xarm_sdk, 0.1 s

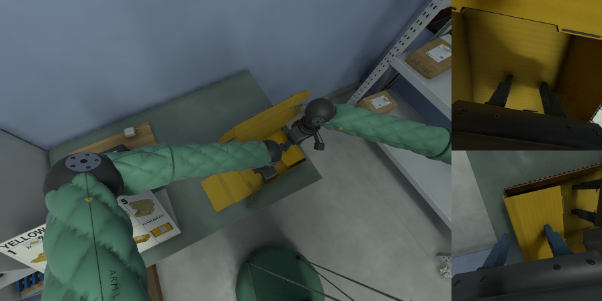R 603 -244 888, -2 18 -98, -7 98 19, 62. L 576 -93 815, 0 0 -100, -100 -2 0, 50. Base. Camera 393 127 1655, 37 -14 -92, -43 -90 -3
right.set_servo_cartesian([603.3, -243.9, 888.2, 169.3, -0.1, -176.0])
right.set_gripper_position(481)
left.set_servo_cartesian([575.6, -92.5, 814.9, -180.0, 0.2, -89.0])
left.set_gripper_position(389)
base.move(0.0, 0.0, 0.0)

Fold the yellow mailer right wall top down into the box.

right.set_servo_cartesian([603.2, -243.2, 885.7, 169.7, -0.2, -175.9])
right.set_gripper_position(520)
left.set_servo_cartesian([575.3, -91.6, 808.5, -180.0, 0.4, -89.0])
